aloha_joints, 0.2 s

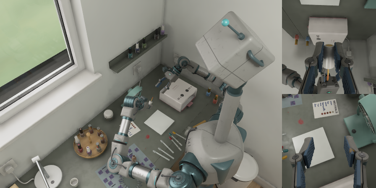R joints 34 63 -15 107 -77 77 -40, 489 -297 239, 28 68 -68, 92 -40 -1, 50. L joints 68 10 -58 93 -101 77 157, 472 -144 230, -4 -67 -74, 100 -7 1, 17. Torso joints 314. Base. Camera -65 640 1402, 40 -53 -75, -80 -60 0
[1.189, 0.177, -1.007, 1.632, -1.757, 1.341, 2.741, 0.17, 0.597, 1.103, -0.262, 1.866, -1.343, 1.338, -0.695, 0.53, 0.314, 0.000, 0.000, 0.000]

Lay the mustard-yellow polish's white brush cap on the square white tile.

[1.208, 0.159, -1.053, 1.619, -1.789, 1.351, 2.660, 0.00, 0.653, 1.126, -0.260, 1.751, -1.354, 1.369, -0.698, 0.53, 0.314, 0.000, 0.000, 0.000]
